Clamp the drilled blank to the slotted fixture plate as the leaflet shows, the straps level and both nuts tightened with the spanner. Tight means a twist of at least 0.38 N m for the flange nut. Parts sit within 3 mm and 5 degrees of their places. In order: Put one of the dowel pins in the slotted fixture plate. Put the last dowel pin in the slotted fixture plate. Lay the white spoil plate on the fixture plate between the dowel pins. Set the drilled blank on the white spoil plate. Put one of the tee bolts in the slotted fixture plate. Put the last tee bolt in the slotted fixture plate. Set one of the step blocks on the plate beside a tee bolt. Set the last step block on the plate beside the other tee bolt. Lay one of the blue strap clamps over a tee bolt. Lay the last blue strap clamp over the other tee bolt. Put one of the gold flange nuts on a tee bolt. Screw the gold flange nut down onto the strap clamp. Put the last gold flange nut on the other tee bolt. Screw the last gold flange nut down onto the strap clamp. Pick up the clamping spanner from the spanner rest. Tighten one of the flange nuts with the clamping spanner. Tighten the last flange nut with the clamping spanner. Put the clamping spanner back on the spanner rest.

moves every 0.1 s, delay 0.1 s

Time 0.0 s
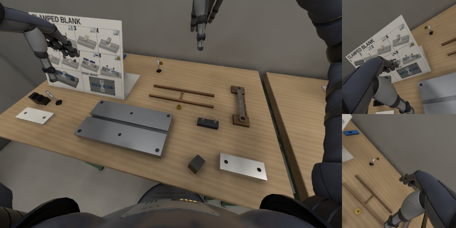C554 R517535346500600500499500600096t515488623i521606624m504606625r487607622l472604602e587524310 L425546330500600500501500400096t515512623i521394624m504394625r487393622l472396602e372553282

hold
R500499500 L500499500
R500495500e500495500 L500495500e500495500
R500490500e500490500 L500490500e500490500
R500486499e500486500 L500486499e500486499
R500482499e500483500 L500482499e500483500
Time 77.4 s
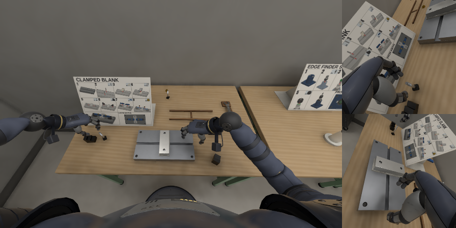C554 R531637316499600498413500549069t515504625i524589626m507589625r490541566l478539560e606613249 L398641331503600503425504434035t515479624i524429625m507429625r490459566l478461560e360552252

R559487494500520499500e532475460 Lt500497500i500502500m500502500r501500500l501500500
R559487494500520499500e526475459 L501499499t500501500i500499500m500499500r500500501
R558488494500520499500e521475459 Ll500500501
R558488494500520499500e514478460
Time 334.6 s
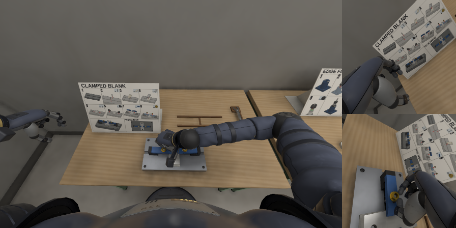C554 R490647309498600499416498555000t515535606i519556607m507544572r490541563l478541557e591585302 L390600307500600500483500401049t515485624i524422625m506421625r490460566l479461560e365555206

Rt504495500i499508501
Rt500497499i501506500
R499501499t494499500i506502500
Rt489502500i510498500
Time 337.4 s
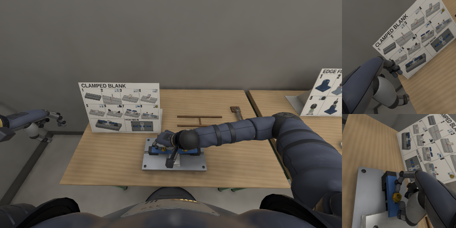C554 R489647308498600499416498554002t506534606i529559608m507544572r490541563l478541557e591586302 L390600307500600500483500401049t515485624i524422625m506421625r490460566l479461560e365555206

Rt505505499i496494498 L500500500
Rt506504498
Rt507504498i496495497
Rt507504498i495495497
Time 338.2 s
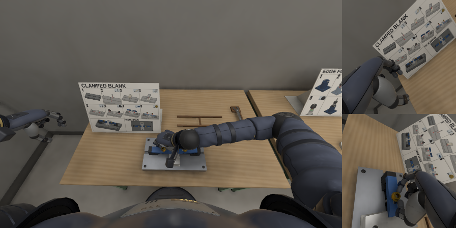C554 R489647309498600499416498554004t512533607i521561610m507544572r490541563l478541557e591586302 L390600307500600500483500401049t515485624i524422625m506421625r490460566l479461560e365555206

Rt507505497
Rt504500499i499500499
Rt503499499i499503499
Rt502498499i500504499
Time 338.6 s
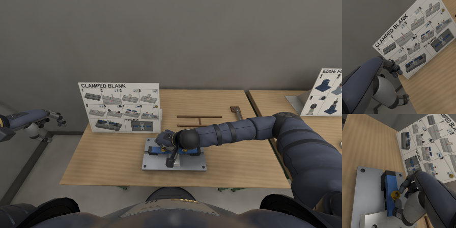C554 R490647309498600499416498554006t517532607i518561609m507544572r490541563l478541557e591586302 L390600307500600500483500401049t515485624i524422625m506421625r490460566l479461560e365555206

Rt498498499i502503499
Rt492500500i507500500
Rt488502500i510497500
Rt489503500i509495500
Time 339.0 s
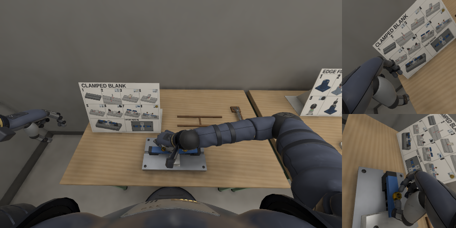C554 R489647308498600499416498554009t513530606i522564609m507544572r490541563l478541557e591586302 L390600307500600500483500401049t515485624i524422625m506421625r490460566l479461560e365555206

Rt495504500i505495500
Rt501506499i499494499
Rt505507499i496493498
Rt506505499i496494498
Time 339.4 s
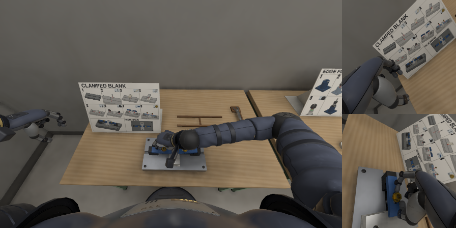C554 R489647308498600499416498554002t506535606i528559609m507544572r490541563l478541557e591586302 L390600307500600500483500401049t515485624i524422625m506421625r490460566l479461560e365555206

hold
Rt507504498i496495497
Ri495495497
Rt505502498i495497498
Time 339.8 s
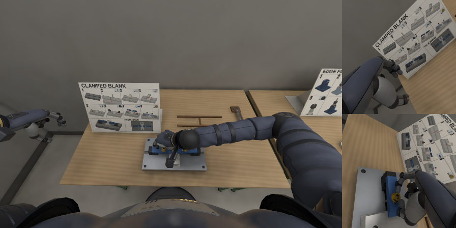C554 R489647308498600499416498554000t510536607i526557609m507544572r490541563l478541557e591586302 L390600307500600500483500401049t515485624i524422625m506421625r490460566l479461560e365555206

Rt506502498i496497498
Rt507502498i497498498
Rt507502499i497498499
hold
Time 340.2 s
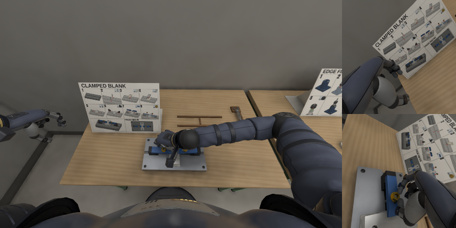C554 R490647309498600499416498554000t513535606i521557607m507544572r490541563l478541557e591586302 L390600307500600500483500401049t515485624i524422625m506421625r490460566l479461560e365555206

Rt504497500i498503501
Rt504496500i499506501
Rt504496500i499508501
Rt501497500i501506501
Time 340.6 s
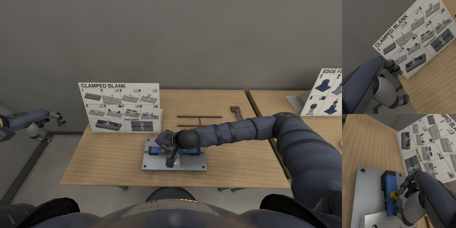C554 R490647309498600499416498554005t517532606i518560608m507544572r490541563l478541557e591586302 L390600307500600500483500401049t515485624i524422625m506421625r490460566l479461560e365555206

Rt495499500i505502500
Rt490501500i509498500
Rt488503500i510496500
Rt492503500i506495500
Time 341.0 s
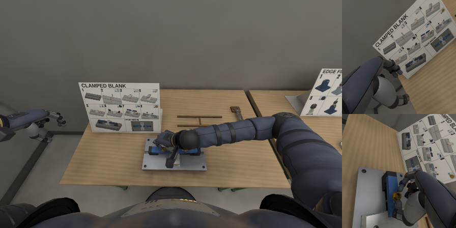C554 R489647308498600499416498554008t513530606i523564608m507544572r490541563l478541557e591586302 L390600307500600500483500401049t515485624i524422625m506421625r490460566l479461560e365555206

Rt498505500i501494500
Rt504507499i497493498
Rt505507499i495493498
Rt506505499i496495498
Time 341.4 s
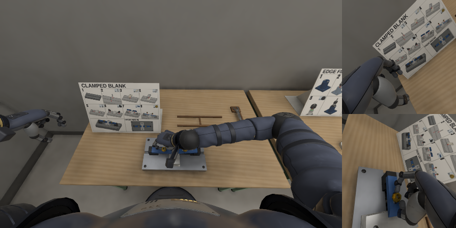C554 R489647308498600499416498554001t506535606i528558609m507544572r490541563l478541557e591586302 L390600307500600500483500401049t515485624i524422625m506421625r490460566l479461560e365555206

Ri496495497
Rt507504498i496495497
Rt507503498i495495497
Rt508503498i495495497
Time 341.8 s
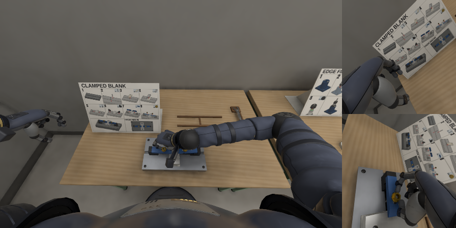C554 R489647308498600499416498554002t509534607i526559610m507544572r490541563l478541557e591586302 L390600307500600500483500401049t515485624i524422625m506421625r490460566l479461560e365555206

R500501499t508504498i495495497
Rt508504498i496496497
hold
Rt507504498
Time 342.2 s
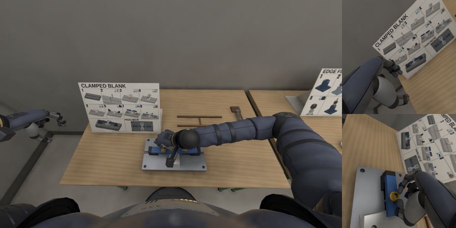C554 R490647309498600500416498555002t513534606i519558608m507544572r490541563l478541557e591585302 L390600307500600500483500401049t515485624i524422625m506421625r490460566l479461560e365555206

Rt505498500i499504501
Rt505496500i499507501
Rt504496500
Rt500498500i503504500
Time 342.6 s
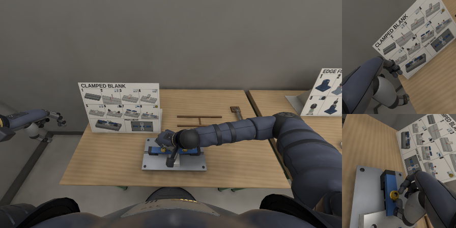C554 R490647309498600499416498554007t516531607i518562609m507544572r490541563l478541557e591586302 L390600307500600500483500401049t515485624i524422625m506421625r490460566l479461560e365555206

Rt492500500i507500500
Rt488502500i510496500
Rt490503500i508495500
Rt496504500i504494499
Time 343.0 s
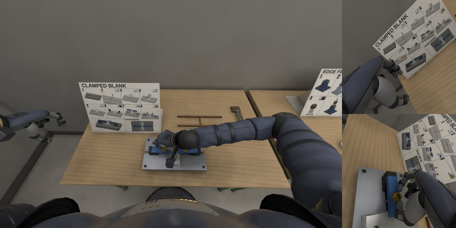C554 R489647308498600499416498554007t508531606i527562609m507544572r490541563l478541557e591586302 L390600307500600500483500401049t515485624i524422625m506421625r490460566l479461560e365555206

Rt502506499i499494498
Rt505507499i496493498
Rt506505499
Ri496494498
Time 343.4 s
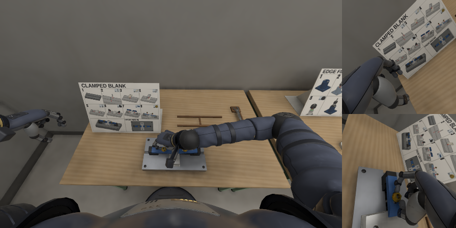C554 R489647308498600499416498554001t506535607i529558609m507544572r490541563l478541557e591586302 L390600307500600500483500401049t515485624i524422625m506421625r490460566l479461560e365555206

Rt506504498i495495497
Rt507504498i495495497
Rt507503498i494495497
Rt508504498i495495497
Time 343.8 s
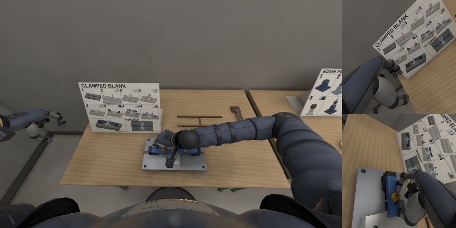C554 R489647308498600499416498554002t509534607i525559610m507544572r490541563l478541557e591586302 L390600307500600500483500401049t515485624i524422625m506421625r490460566l479461560e365555206

Rt508504498i495495497
Rt508504498
hold
Rt505498500i499502500
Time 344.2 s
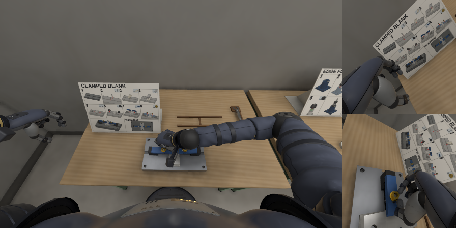C554 R490647309498600499416498555002t513534607i519558609m507544572r490541563l478541557e591585302 L390600307500600500483500401049t515485624i524422625m506421625r490460566l479461560e365555206

Rt505497500i499505500
Rt504497499i499507500
Rt501498499i502504500
Rt494500500i506501500
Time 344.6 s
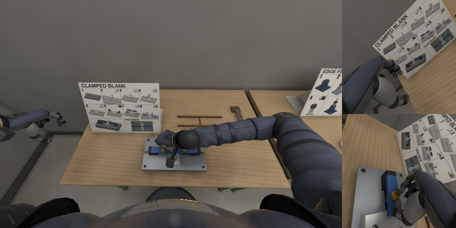C554 R489647308498600499416498554008t518530606i518564609m507544572r490541563l478541557e591586302 L390600307500600500483500401049t515485624i524422625m506421625r490460566l479461560e365555206

Rt489501500i510497500
Rt489503500i510496499
Rt493504500i505495500
R500500500t500505500i500494499
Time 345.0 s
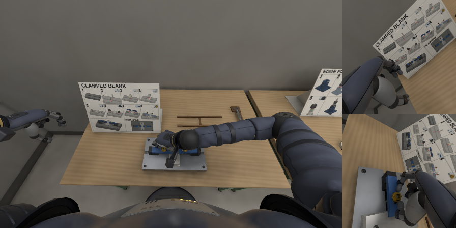C554 R489647308498600499416498554006t507532606i529561608m507544572r490541563l478541557e591586302 L390600307500600500483500401049t515485624i524422625m506421625r490460566l479461560e365555206

Rt504507499i496493498
Rt505507499i496493498
Rt505504499i496495498
Rt506503499i496495498
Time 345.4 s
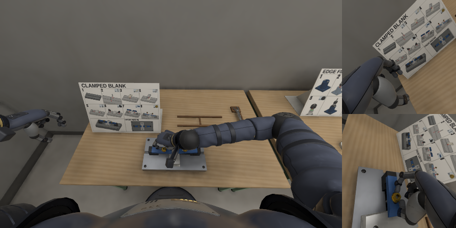C554 R489647308498600499416498554000t507536607i528558609m507544572r490541563l478541557e591586302 L390600307500600500483500401049t515485624i524422625m506421625r490460566l479461560e365555206

Rt506502498i495496497
Rt507502498
Rt507502498i495496497
Rt508502498
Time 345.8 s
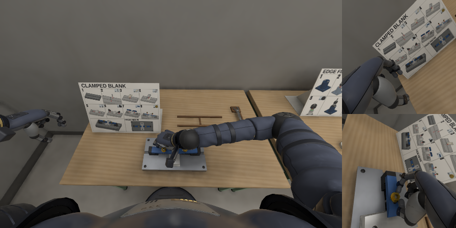C554 R489647309498600499416498554001t509536607i524558609m507544572r490541563l478541557e591586302 L390600307500600500483500401049t515485624i524422625m506421625r490460566l479461560e365555206

Rt508503498i496496498
Rt508503498
Ri499498499
Rt505496500i499505501
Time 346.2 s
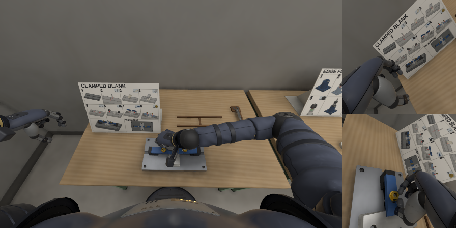C554 R490648309498600500416498555000t513535606i519557608m507544572r490541563l478541557e591586302 L390600307500600500483500401049t515485624i524422625m506421625r490460566l479461560e365555206

Rt505495500i499508501
Rt503495501
Rt499498500i504504500
Rt492501500i509499500
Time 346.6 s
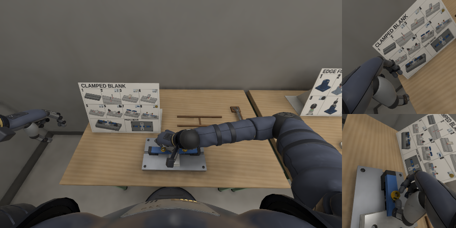C554 R489647308498600499416498554009t518530606i518564609m507544572r490541563l478541557e591586302 L390600307500600500483500401049t515485624i524422625m506421625r490460566l479461560e365555206

Rt488502500i511496500
Rt491503500i507495500
Rt497505500i502494499
Rt502507499i497493498
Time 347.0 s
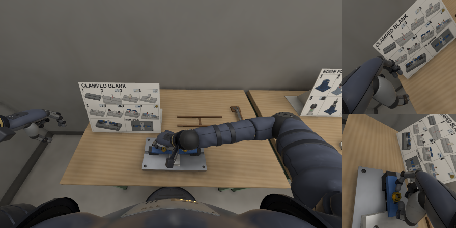C554 R489647308498600499416498554005t506532606i529560609m507544572r490541563l478541557e591586302 L390600307500600500483500401049t515485624i524422625m506421625r490460566l479461560e365555206

Rt505507499i496493498
Rt505505499i496495498
Rt506504499
Rt507503498i496495497
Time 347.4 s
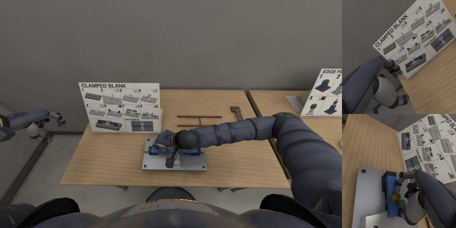C554 R489647308498600499416498554001t507535607i527558609m507544572r490541563l478541557e591586302 L390600307500600500483500401049t515485624i524422625m506421625r490460566l479461560e365555206

Rt507503498i495495497
Rt508503498i495496497
Rt508504498i495496497
Rt508504497i495495497
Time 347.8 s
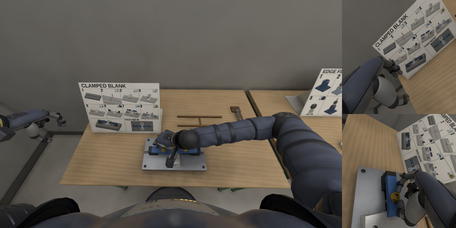C554 R490647309498600499416498554003t510534607i523560610m507544572r490541563l478541557e591586302 L390600307500600500483500401049t515485624i524422625m506421625r490460566l479461560e365555206

Rt508504497
hold
Rt505498500i499503500
Rt505497500i499507500
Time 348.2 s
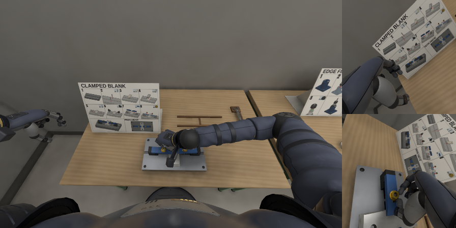C554 R490648309498600499416499555001t514534606i518557608m507544572r490541563l478541557e591586302 L390600307500600500483500401049t515485624i524422625m506421625r490460566l479461560e365555206

Rt504496500
Rt500498499i502504500
Rt494500500i507500501
R500500500t489502500i511497500
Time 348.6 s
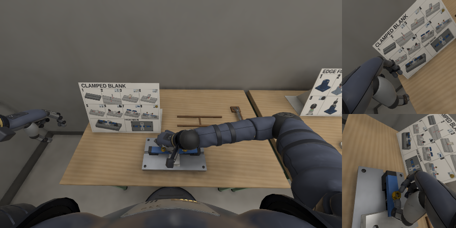C554 R489647308498600499416498554009t518530606i518564608m507544572r490541563l478541557e591586302 L390600307500600500483500401049t515485624i524422625m506421625r490460566l479461560e365555206

Rt489503500i509496500
Rt494504500i504495499
Rt501505500i499494499
Rt505507499i496493498
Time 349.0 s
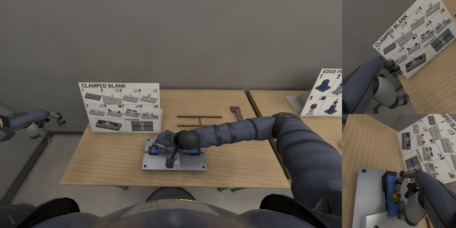C554 R489647308498600499416498554003t506534606i529559608m507544572r490541563l478541557e591586302 L390600307500600500483500401049t515485624i524422625m506421625r490460566l479461560e365555206

Rt506505499i496494499
hold
Rt506504498i496495497
Rt506504498i496495497
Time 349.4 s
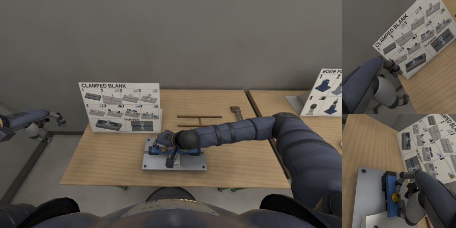C554 R489647308498600499416498554001t508535607i527558610m507544572r490541563l478541557e591586302 L390600307500600500483500401049t515485624i524422625m506421625r490460566l479461560e365555206

Rt507503498i495496497
Rt508503498i495496497
Rt508503498i495496497
Rt508503498i496496497
